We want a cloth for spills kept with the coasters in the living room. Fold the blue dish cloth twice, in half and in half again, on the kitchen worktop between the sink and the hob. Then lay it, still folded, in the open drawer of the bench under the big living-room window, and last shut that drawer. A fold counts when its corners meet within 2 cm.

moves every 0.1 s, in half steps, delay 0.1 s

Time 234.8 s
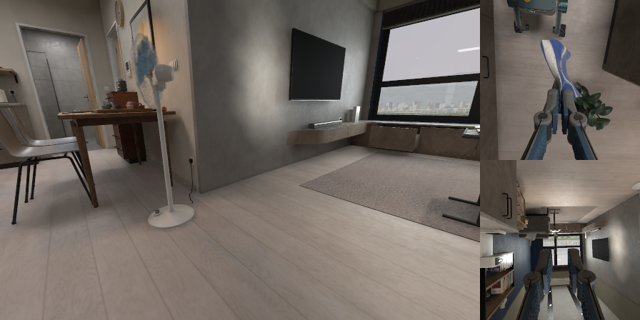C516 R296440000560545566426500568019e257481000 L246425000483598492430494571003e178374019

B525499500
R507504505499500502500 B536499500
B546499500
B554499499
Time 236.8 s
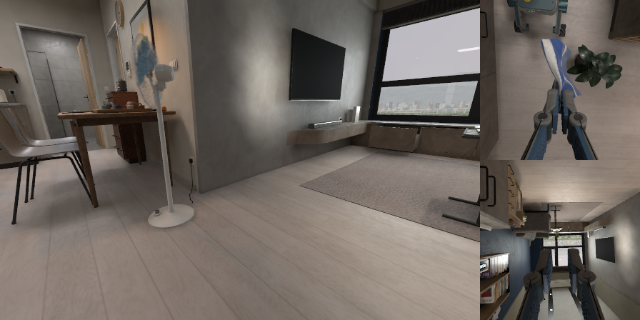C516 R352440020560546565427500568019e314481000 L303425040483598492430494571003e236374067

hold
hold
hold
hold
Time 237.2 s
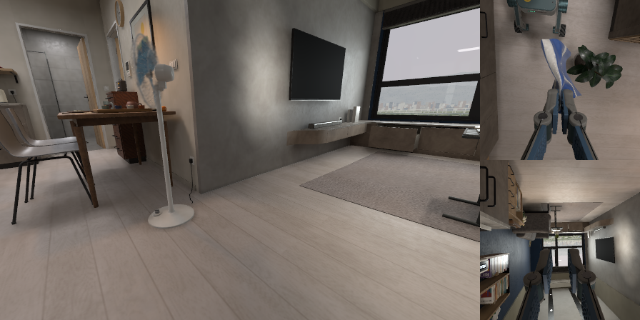C516 R352440020560545565427500568019e314481000 L303425040483598492430494571003e236374067

hold
hold
B502500500
B506500500
B511500500
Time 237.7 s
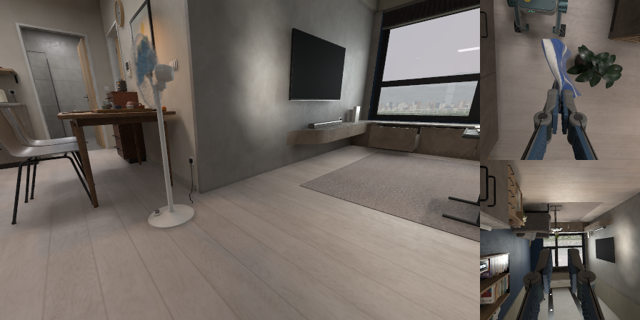C516 R353440021561545565427500568019e315481000 L303425040483598492430494571003e236374068

B516500500
B522500500
B528500500
B533499501
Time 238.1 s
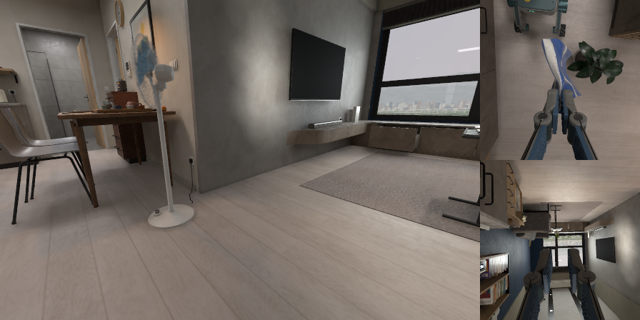C516 R360440027561545565427500568019e322481000 L310425047483598492430494571003e243374074

B538499501
B543500500
B548500500
B552499501
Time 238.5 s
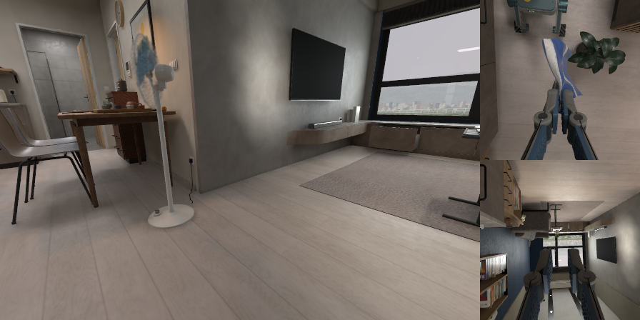C516 R374440039560545565426500568019e336481000 L324425059483598492430494571003e257374086

B555499501
B559499500
B562499500
B565499501
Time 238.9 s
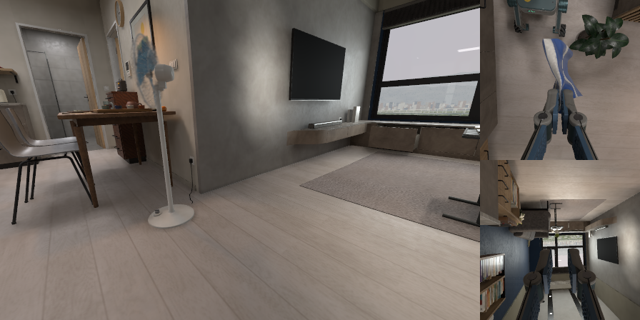C516 R393440056560545566426500568019e355481000 L343425075483598492430494571003e276374103

B568499501
B570499501
B572499501
B573499500
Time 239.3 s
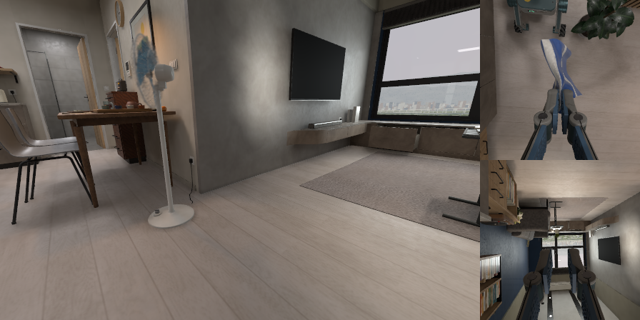C516 R415440076560546566426500567019e378481000 L366425096483598492430494571003e299374123

B574499500
B574500501
B574500501
B573499501
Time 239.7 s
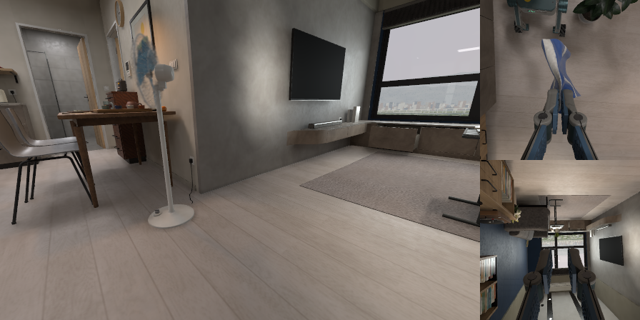C516 R440440098560546566426500567019e402481017 L390425117483598492430494571003e323374144

B572499501
B572499500
B570499500
B568499501
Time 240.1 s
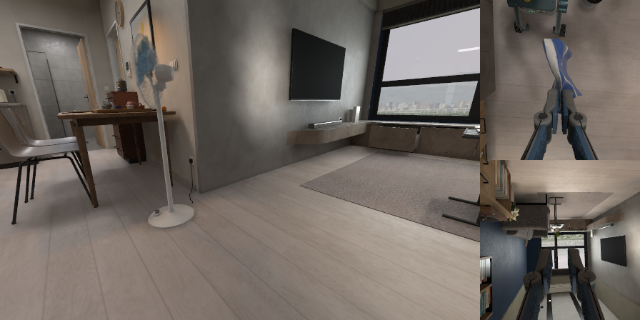C516 R463440119560546566426500567019e425481038 L413425138483598492430494571003e346374165

B564499501
B562499501
B559499500
B555500500
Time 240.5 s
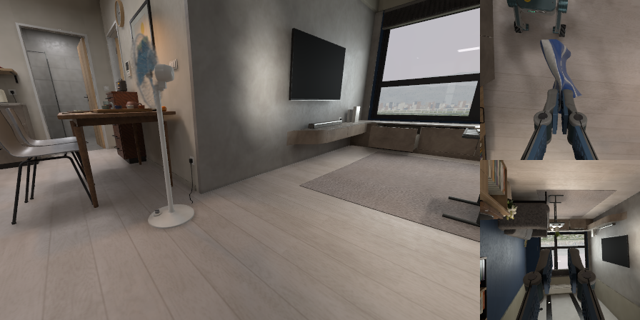C516 R483440137560546566426500567019e446481056 L434425156483598492430494571003e366374183

B551500501
B547500501
B542499500
B537499500
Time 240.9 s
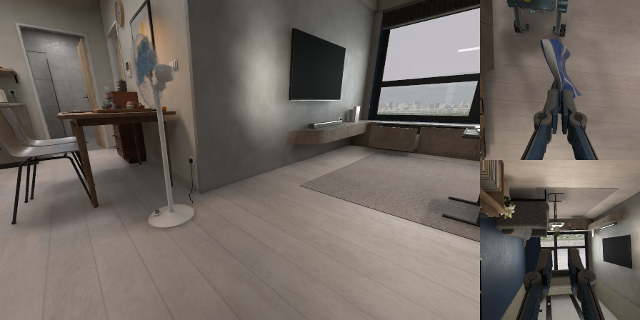C516 R499440151560546566426500567019e461481070 L449425170483598492429494571003e381374196

B532499500
B527500500
B522500500
B517500500
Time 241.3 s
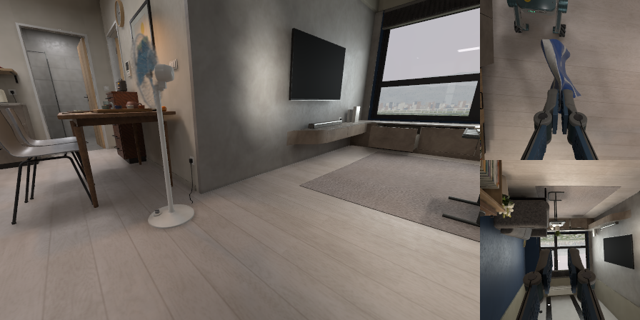C516 R508440159560546566426500567019e471481078 L458425178483598492429494571003e390374204

B511500501
hold
B503500501
B507500503
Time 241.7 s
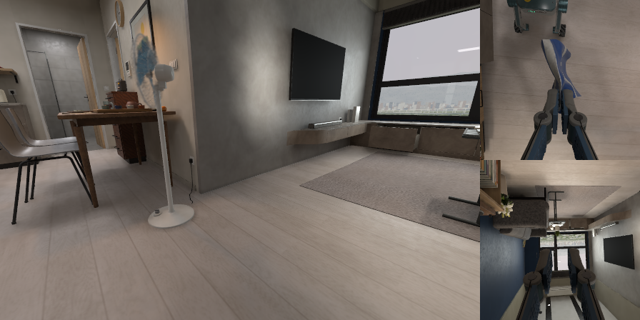C516 R510440161559545566425500567019e473481081 L460425180483598492429494570003e393374207

B513500507
B520500510
B527500513
B533500516
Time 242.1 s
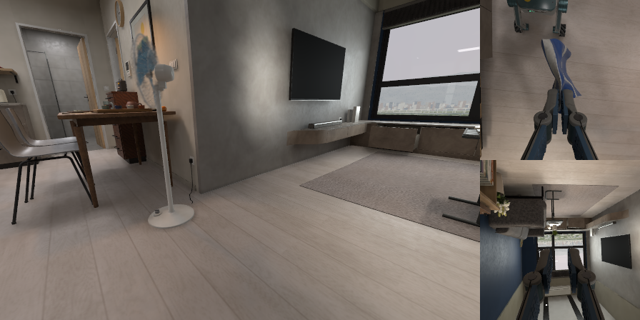C516 R514440170558545568424500565019e479481088 L464425187484598491427494568003e395374212

B538500519
B544501522
B549501525
B554501527
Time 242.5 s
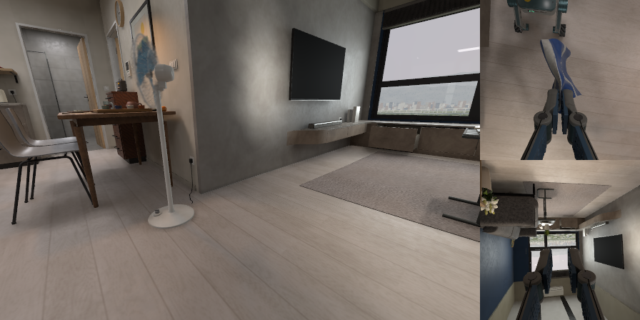C516 R521440190553545572420500559019e492481106 L470425204484598491423494563003e400374224

B558501529
B562502531
B565502532
B568502533
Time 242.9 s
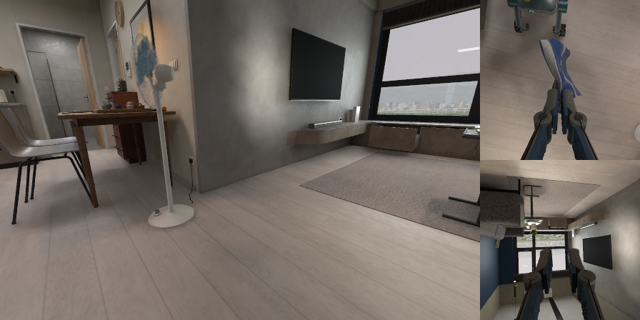C516 R530440219546545576414500552019e508481134 L478425229485598489417494556003e406374242

B570502535
B572502536
B573502536
B573502536
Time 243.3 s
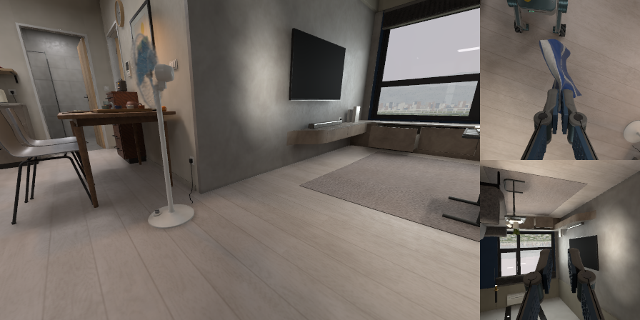C516 R537440255538546581409500542019e524481167 L484425258486598487412494547003e411374264

B573502537
B572502536
B571502535
B569502534
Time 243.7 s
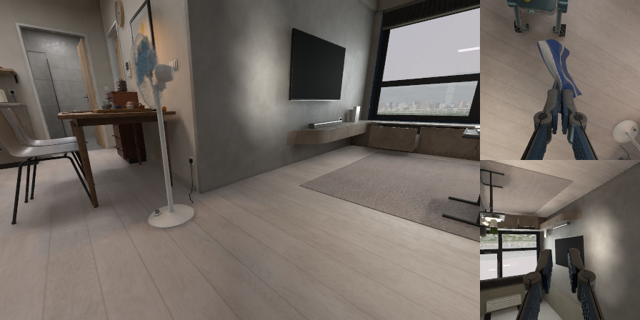C516 R539440291529546584405500532019e537481202 L486425289488598486407494537003e413374287

B567502533
B563502532
B559502530
B555501528
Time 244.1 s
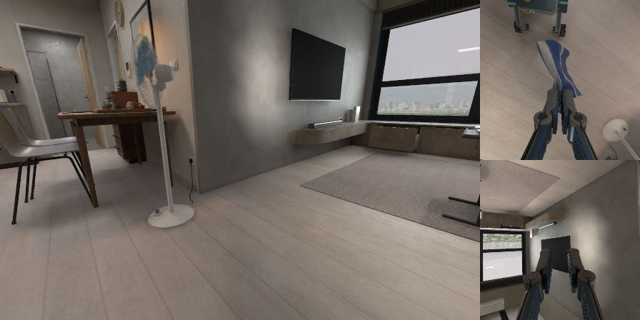C516 R538440323520546587403500523019e544481235 L485425316489598485404494528003e413374306

B551501525
B546501523
B541500520
B535500517
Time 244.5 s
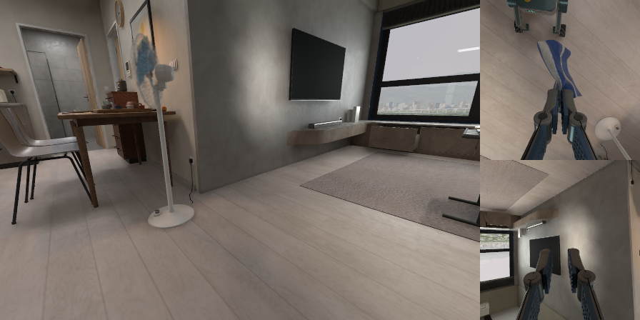C516 R535440347514546588401500516019e548481259 L483425336490598484402494521003e412374321

B529500515
B523500512
B517500508
B510501505
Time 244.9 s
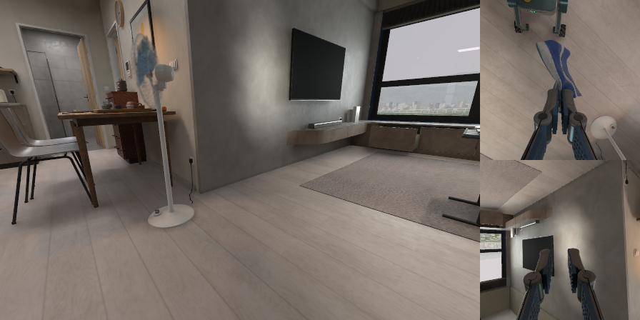C516 R533440359511546588401500512019e549481271 L482425346491598484402494517003e411374329

hold
B503500500
B508500499
B514501498
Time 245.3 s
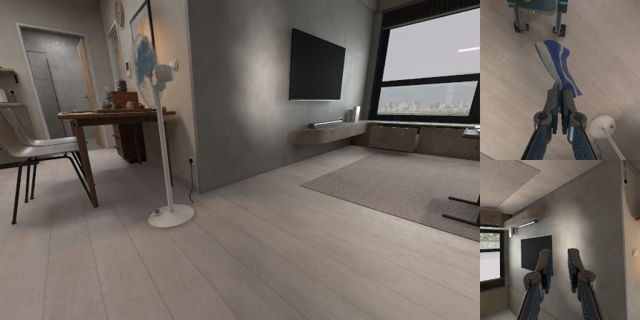C516 R533439360511545589401500512019e549481274 L481425347491598484402494517003e411374331

B519502497
B525502496
B531503496
B535503495
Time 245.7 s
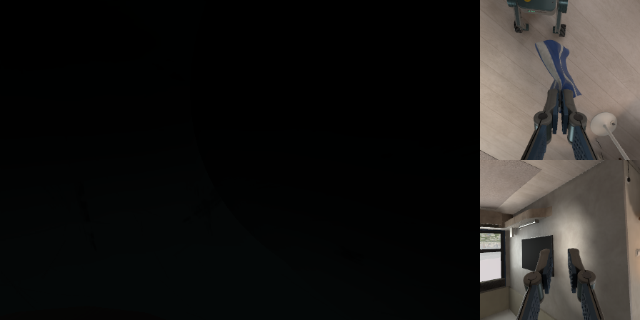C516 R536440371512545588401500513019e551481284 L484425358491598484402494518003e414374342

B540503495
B545504494
B550504493
B554504493
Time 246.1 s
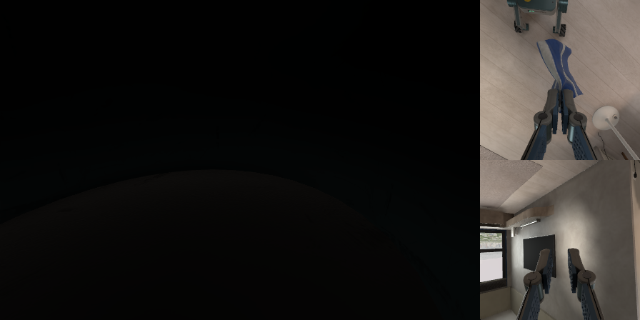C516 R541440389513545588401500515019e554481302 L489425378491598484402494520003e418374363

B557505493
B561505492
B564505491
B566506491
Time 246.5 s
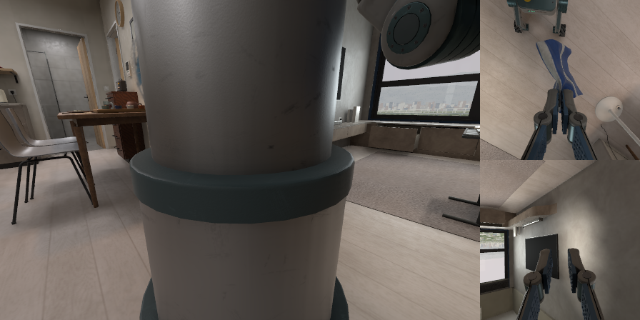C516 R548440414515545588401500517019e560481326 L496425404490598484403494522003e425374390

B569506491
B571506491
B572506491
B573506490
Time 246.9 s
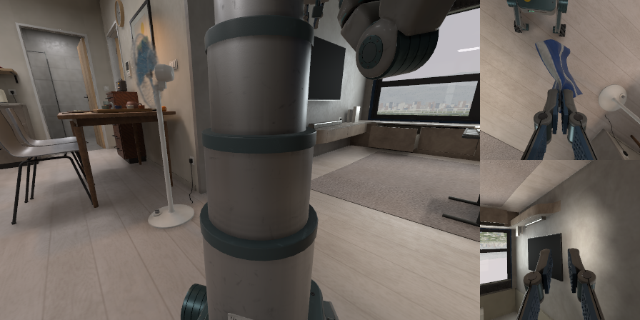C516 R558440443518546587402500520019e567481354 L505425434490598485403494525003e434374422

B574505490
B574505490
B574506490
B573506490
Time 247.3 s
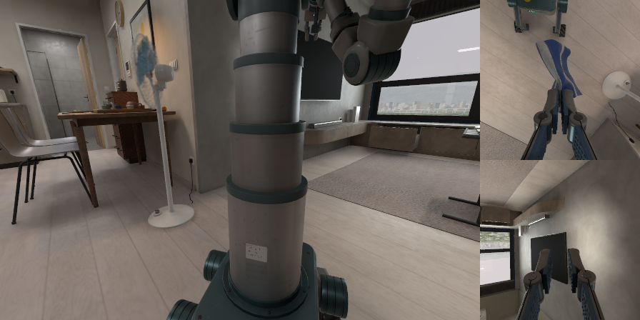C516 R569440472520546587403500523019e575481384 L516425465489598485404494528003e444374456

B571506491
B570506491
B569506491
B566505491
